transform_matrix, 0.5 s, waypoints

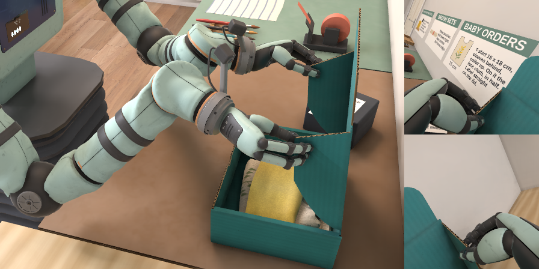R 653 -195 232, 91 32 -27, 33 -94 0, 2, tips 13 33 106, 19 48 106, 4 48 106. L 654 12 233, 92 -33 -22, -33 -94 0, 2, tips 13 -32 104, 18 -46 105, 3 -46 106. Base. Camera 657 -693 642, -22 74 -63, 96 28 0
right matrix: 0.256 0.331 0.908 0.653 0.095 -0.944 0.317 -0.195 0.962 0.005 -0.273 0.232; gripper: 0.002; thumb: 0.013 0.033 0.106; index: 0.019 0.048 0.106; middle: 0.004 0.048 0.106
left matrix: 0.211 -0.335 0.918 0.654 -0.078 -0.942 -0.325 0.012 0.974 -0.003 -0.225 0.233; gripper: 0.002; thumb: 0.013 -0.032 0.104; index: 0.018 -0.046 0.105; middle: 0.003 -0.046 0.106
base: 0.000 0.000 0.000

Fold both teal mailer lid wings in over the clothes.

right matrix: 0.271 0.347 0.898 0.634 0.104 -0.938 0.331 -0.191 0.957 0.003 -0.290 0.216; gripper: 0.000; thumb: 0.013 0.042 0.103; index: 0.017 0.041 0.103; middle: 0.004 0.042 0.104
left matrix: 0.162 -0.347 0.924 0.633 -0.063 -0.938 -0.341 0.008 0.985 -0.003 -0.174 0.216; gripper: 0.000; thumb: 0.014 -0.039 0.103; index: 0.018 -0.041 0.104; middle: 0.004 -0.040 0.104
